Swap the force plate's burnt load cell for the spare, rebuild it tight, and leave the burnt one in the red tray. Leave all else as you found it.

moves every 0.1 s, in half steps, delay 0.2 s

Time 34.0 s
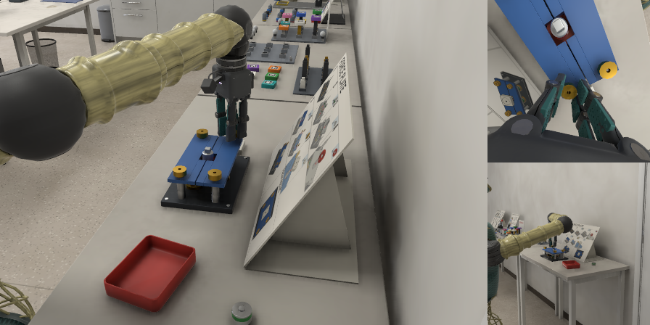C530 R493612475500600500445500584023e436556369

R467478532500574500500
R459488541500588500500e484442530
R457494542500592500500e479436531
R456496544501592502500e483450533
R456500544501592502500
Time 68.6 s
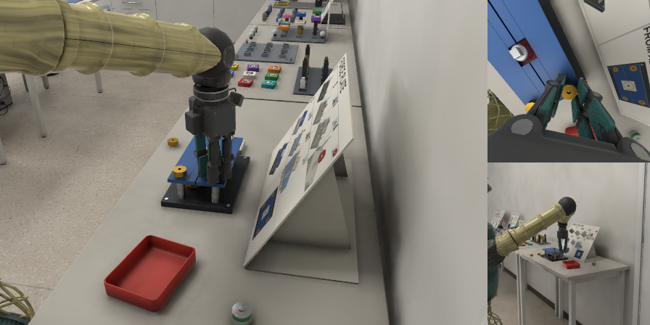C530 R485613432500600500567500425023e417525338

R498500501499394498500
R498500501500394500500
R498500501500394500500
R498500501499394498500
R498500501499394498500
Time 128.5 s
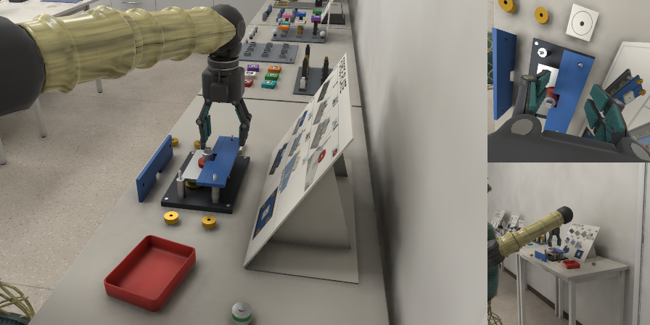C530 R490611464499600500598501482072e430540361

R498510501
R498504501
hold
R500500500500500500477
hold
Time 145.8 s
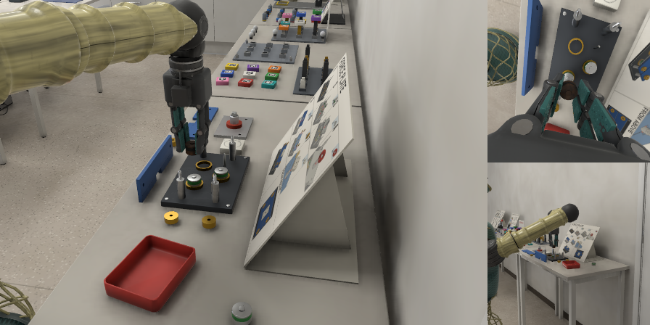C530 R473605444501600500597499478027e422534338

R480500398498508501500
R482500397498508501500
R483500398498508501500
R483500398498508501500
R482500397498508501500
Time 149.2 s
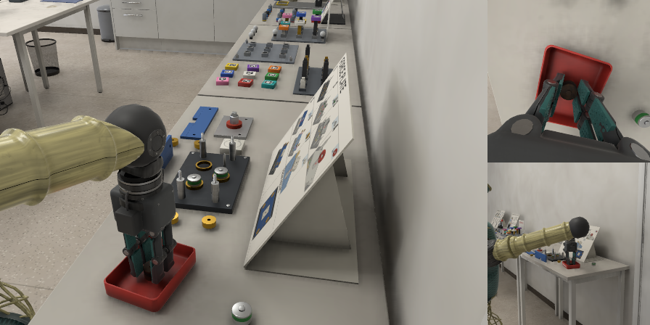C530 R462628381500600500592500461027e392549286

hold
hold
hold
hold
R500470500e495496497
R500440500500500500506
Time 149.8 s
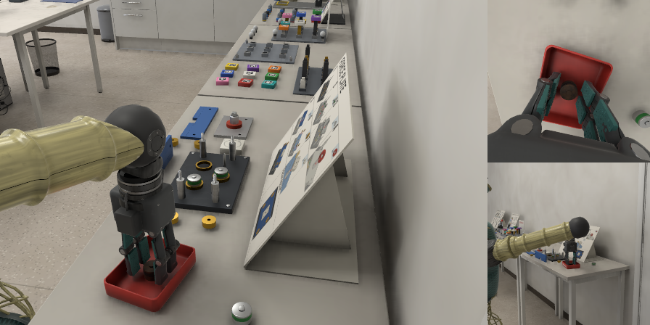C530 R462628381500600500592500461040e392549286

R502418499500496500500
R509414495500492500500
R538426480500490500500
R566448464498488501500
R584474454498488501500
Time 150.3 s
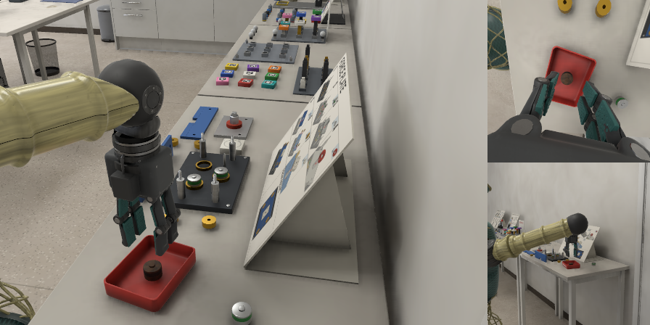C530 R464610380500600500593500465047e389544286

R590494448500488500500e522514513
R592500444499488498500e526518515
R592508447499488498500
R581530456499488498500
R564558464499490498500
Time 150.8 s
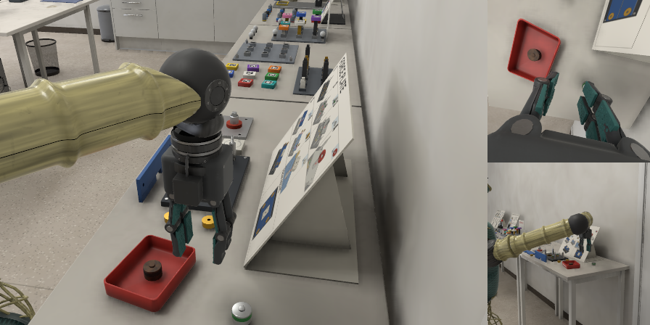C530 R487605366499600500597501476047e394545290

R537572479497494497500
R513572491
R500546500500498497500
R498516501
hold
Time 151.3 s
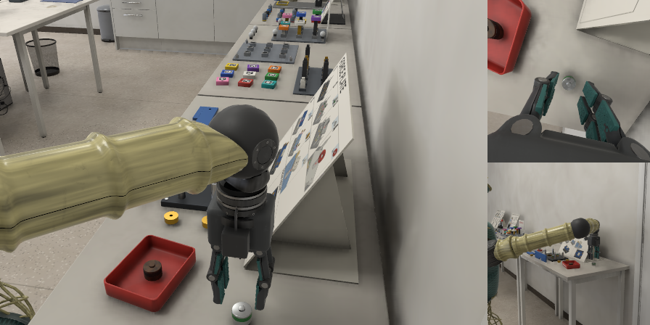C530 R499620360500600500598500482047e400552293

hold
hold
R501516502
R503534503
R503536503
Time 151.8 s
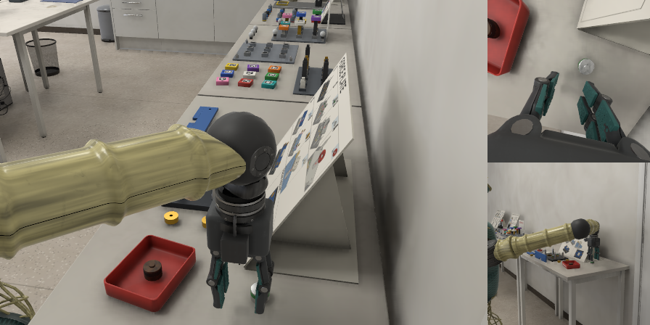C530 R499621360500600500598500482047e400553292

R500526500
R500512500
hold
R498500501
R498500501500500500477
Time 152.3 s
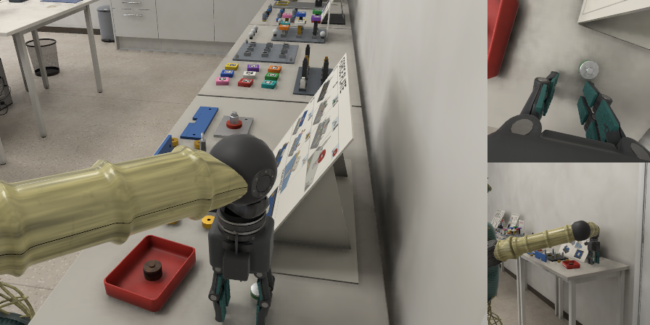C530 R499628360500600500598500482047e401555292

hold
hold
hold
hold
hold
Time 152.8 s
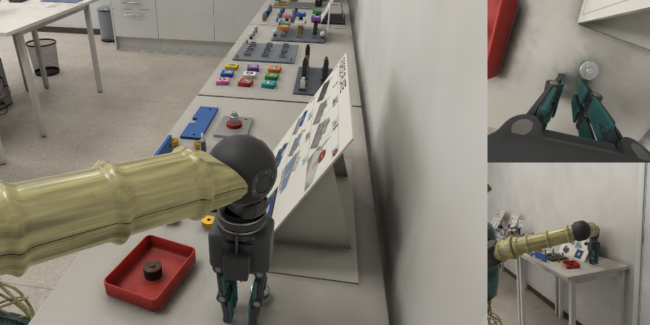C530 R499628360500600500598500482024e401555292

R499480498
R500464497500496500520
R503460500500468500500
R505470503498436501500
R511482509497420500500e511512506
R516492515499414498500e515512511
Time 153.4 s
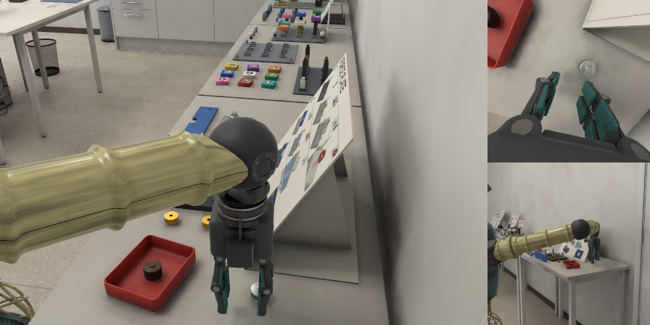C530 R500622360500600500600500499044e400553292

R517496517500412500500e517512514
R515498521500412500500
R512500524499412498500
R511500525499416498500
R509500529500440500500
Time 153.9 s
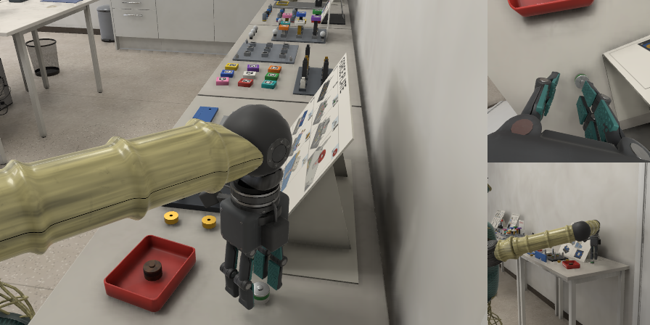C530 R504620364500600500569500573043e404556295

R509502529500466500500
R506504519500484500500
R501502507
hold
hold
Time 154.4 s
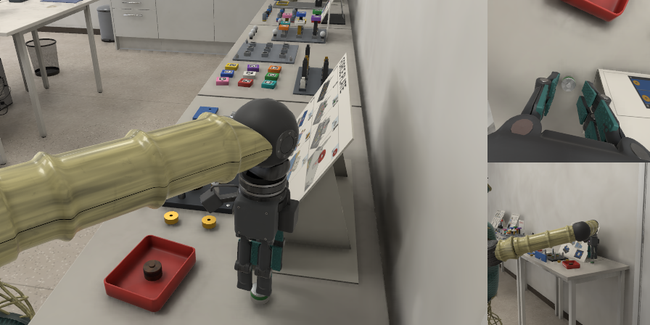C530 R506621370500600500534500594044e408557300

hold
R498518501
R497534500
R499538498
R500528500
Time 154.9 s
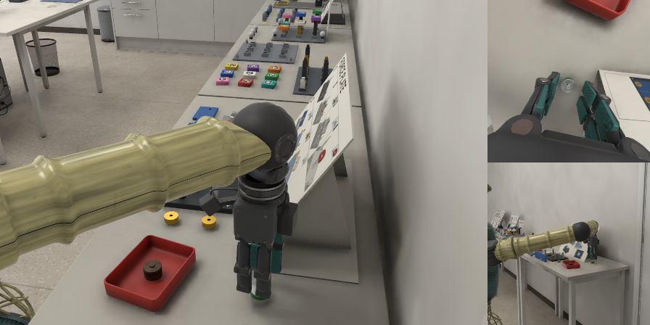C530 R506623370500600501535499594043e408558300

hold
hold
R500498500499500498480
hold
R501500502500500500500
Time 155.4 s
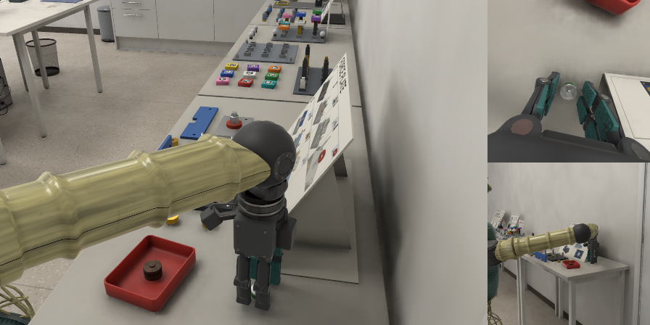C530 R506628370500600501535500594044e409560299

hold
R498498501500500500493
hold
hold
hold
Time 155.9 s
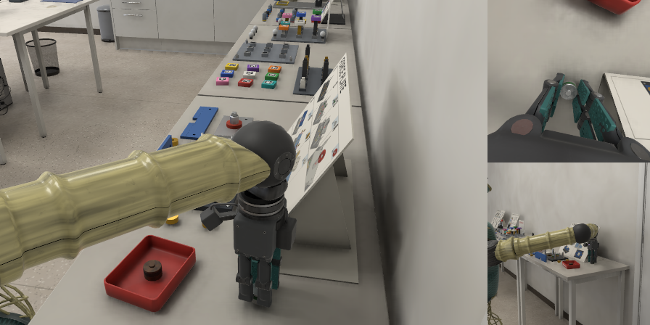C530 R506628370500600500535500594027e409560299

R499474498
R492448499
R473430505
R452428515
R435430532
R427440550500502503500e481474490
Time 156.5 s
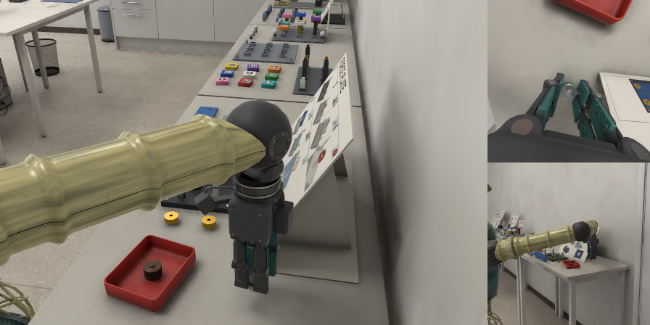C530 R503619370501600500535499594027e406556298

R437458573500510503500
R452474592500520503500
R471488604501536502500
R482494611501552502500
R485500611501558502500
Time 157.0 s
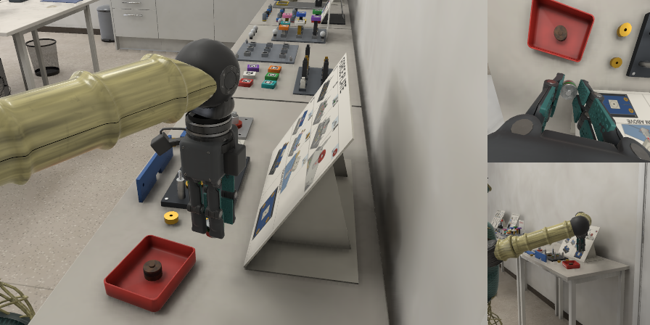C530 R487605385500600500542500591027e404548299

R486500610500558500500
R486498610502558499500
R486498610502558499500e534478573
R486500610503558500500
R486502610503560500500
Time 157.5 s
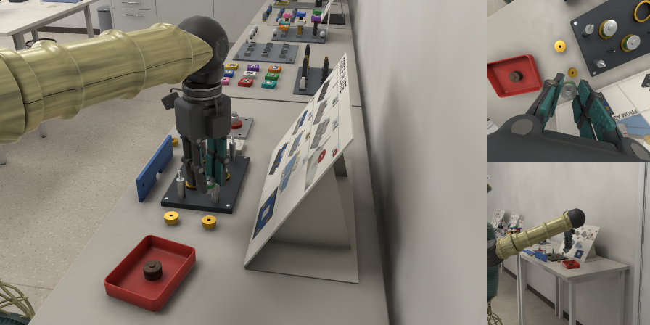C530 R483605415500600499582500557027e414539317

R486498610502560499500
R485498611500558500500
R486500610500554500500
R488506605502546499500
R489530589502528499500
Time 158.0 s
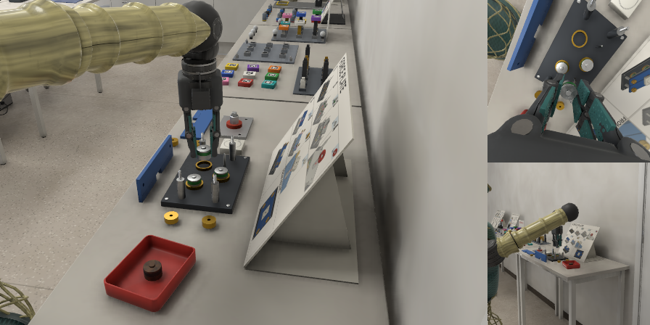C530 R479605445500600499600500505027e422532341

R491556566
R496566535
R498560510
R499540498
R500520497
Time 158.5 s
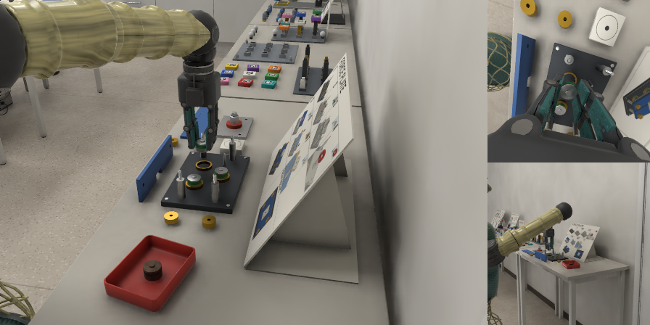C530 R477615466500600499598500482027e427533360

R500510500
R500506500
hold
hold
hold
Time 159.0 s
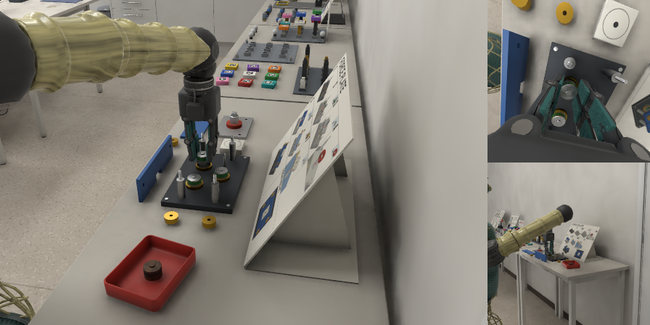C530 R477621466500600500598500482027e429536360

hold
hold
R499500498
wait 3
R500500500
R500502500
R500506500
R501508502
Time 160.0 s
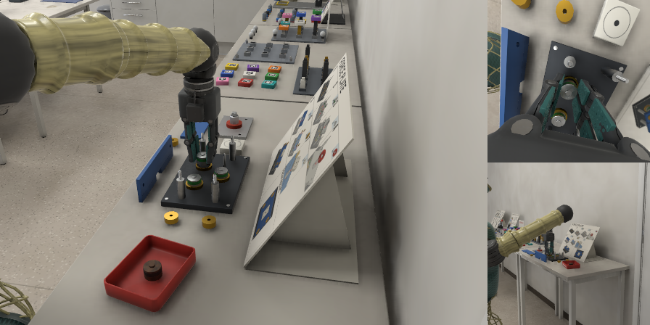C530 R477622466500600500598499482027e429537359

R501508502
R500506500
R498506501
R498508501
R500508500
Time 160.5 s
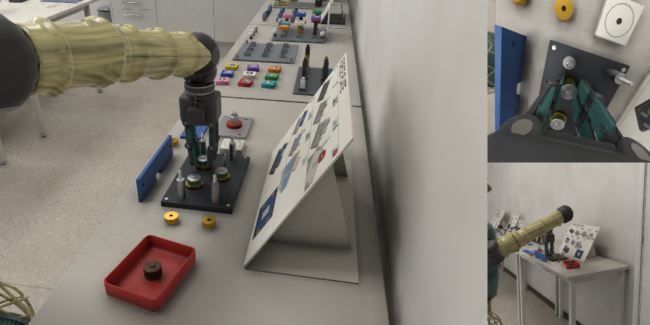C530 R477624466500600500598500482027e429538360

R500508500
R500500500
hold
hold
hold
hold
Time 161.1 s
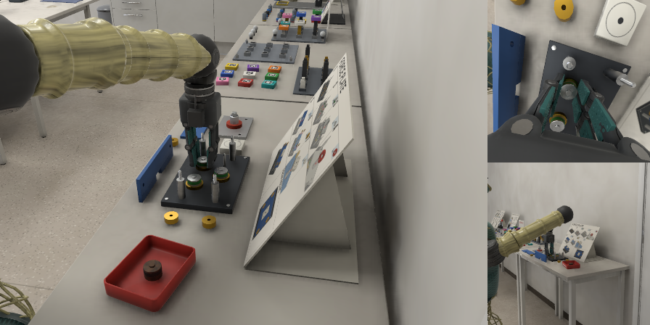C530 R477625466501600500598499482027e429538360

hold
R500500500500500500515
hold
hold
hold
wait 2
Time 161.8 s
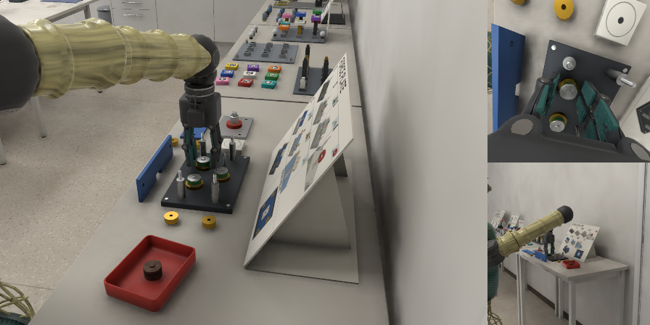C530 R477625466500600500598499482042e429538360

R498476501
R498450501
R502430509
R506426522
R513442552
R521466580
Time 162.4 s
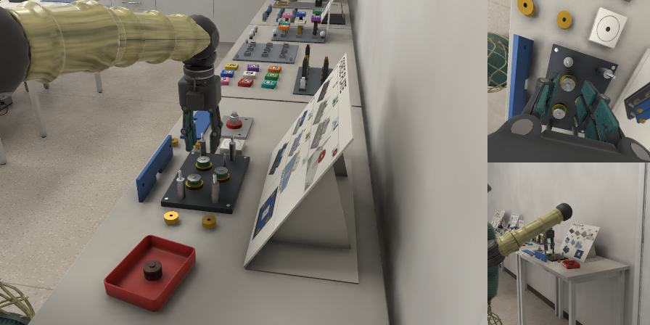C530 R477613467501600500598499482042e428534360

R526488597
R528498600
R528500600
R527500601
R527502601
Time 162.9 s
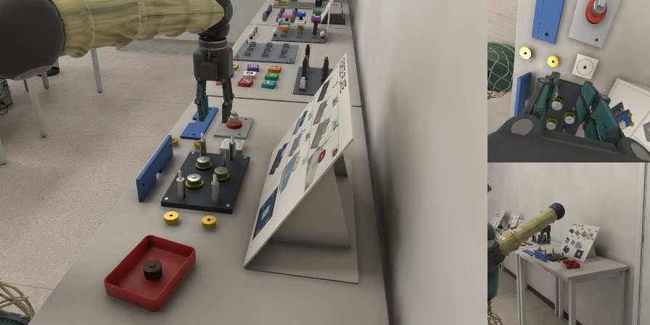C530 R484606490500600499598500482042e429534381

R528504600
R527508598
R526514594
R519534571
R513550542
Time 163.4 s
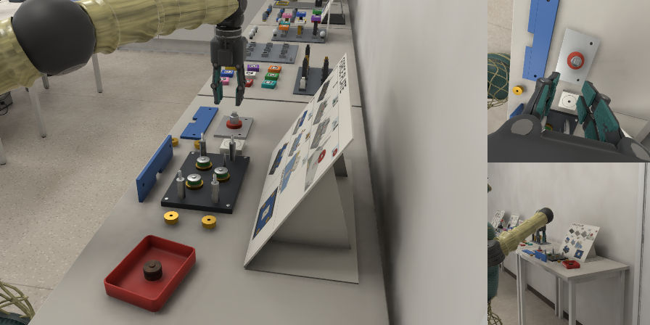C530 R491607517499600499598500482042e429543412

R507536518
hold
hold
hold
R501528502
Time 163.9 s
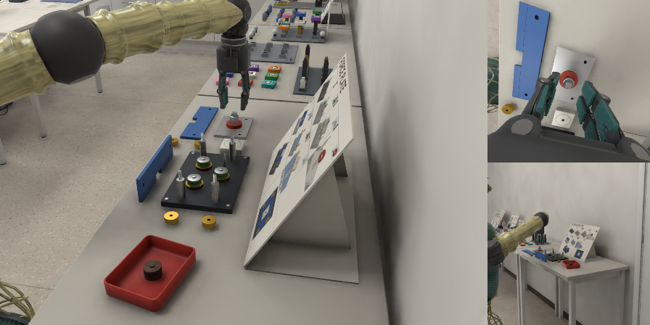C530 R494615525500600500598500482042e428551425

R500552503
R498554501
R500538500
R500518500
hold
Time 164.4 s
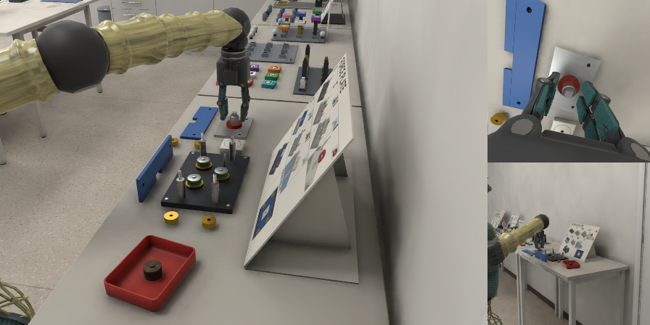C530 R494624525500600499598499482042e429555425

hold
R499500498501500502474
hold
R500500500
hold
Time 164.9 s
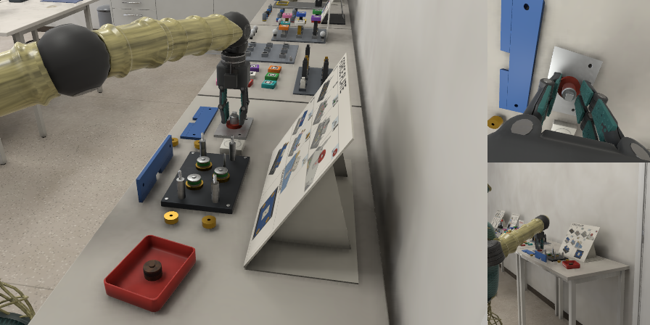C530 R494626525500600500598500482026e429557424

hold
R500498500500500500492
hold
hold
R500480500
R500458500
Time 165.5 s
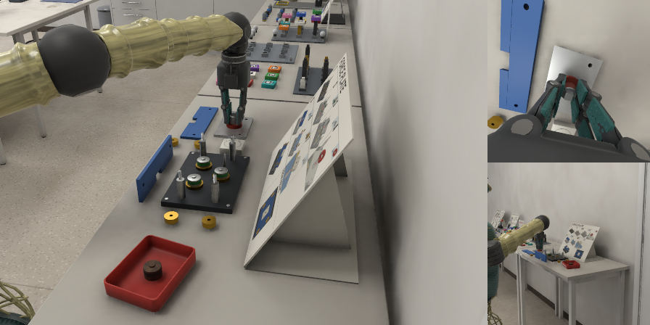C530 R494626525500600500598500482021e429557424

R497432500
R497414497
R497410481e487446488
R493420461e494444463
R488450431
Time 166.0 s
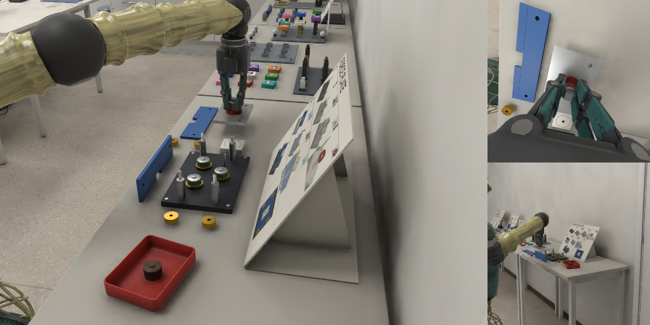C530 R493613525500600500598500482021e428551425

R482480409500500500500
R482496399
R482498399
R482498399
R482498399
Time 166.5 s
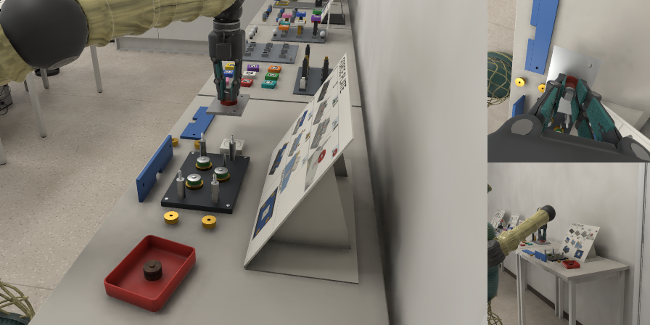C530 R490602506501600500598499482021e429538402

R480498398
R480498398
R482498399
R483500401
R481508405
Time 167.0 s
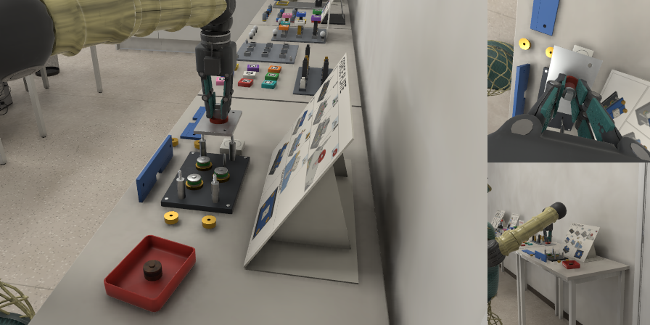C530 R485602479501600500598499482021e428532373

R484520414
R490534443
R496542474
R498534494
R497520500
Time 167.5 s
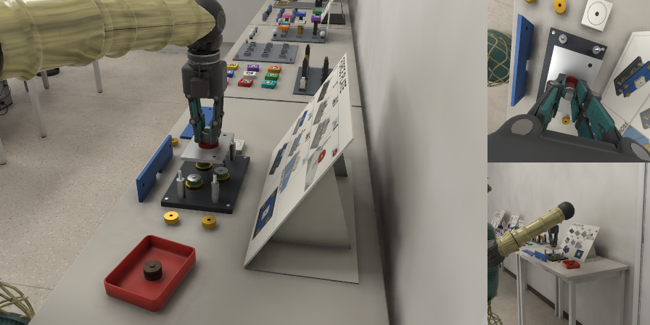C530 R481606456500600501598500482021e425532351

R499508498
R500504500
hold
hold
hold
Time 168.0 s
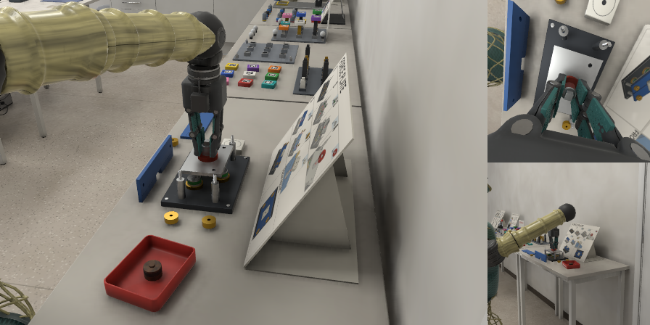C530 R480612455500600500598500482021e425534350

R500500500
R500502500
R498504501
R498506501
R500506500
R500506500
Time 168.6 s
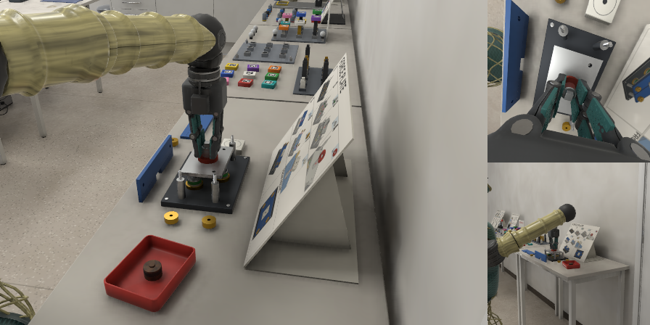C530 R480613455500600500598500482021e426535350

R500506500
R498508501
R498508501
R500506500
R500506500
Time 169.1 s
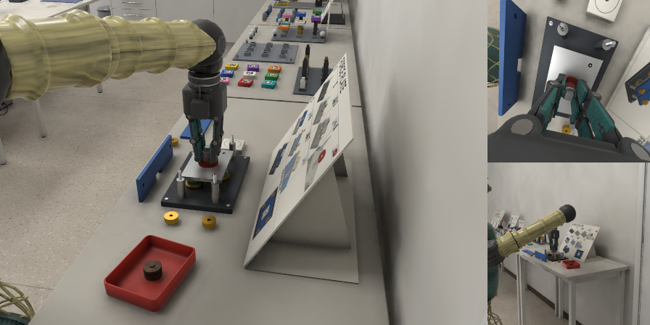C530 R480615455500600500598500482021e426536350

R500508500
R498508501
R500498500
hold
hold
hold
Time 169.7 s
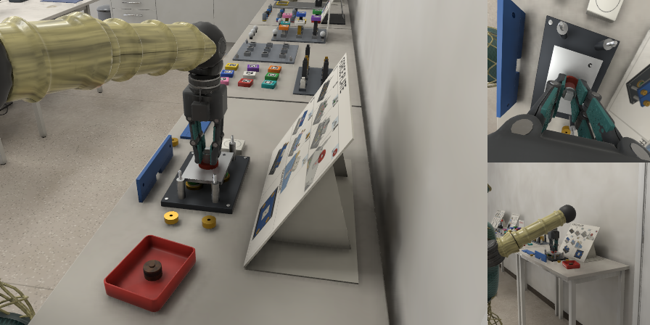C530 R481616455500600500598500482021e426536350

hold
hold
R498498501500500500521
R498500501
hold
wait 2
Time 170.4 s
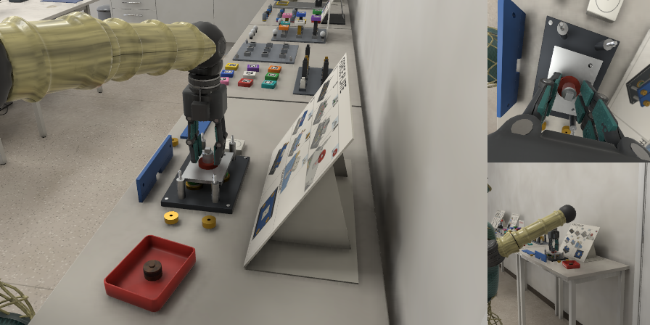C530 R480616455500600500598500482043e426536350

hold
R500470500
R500444506500500500530
R495444531
R493462562
R492482586
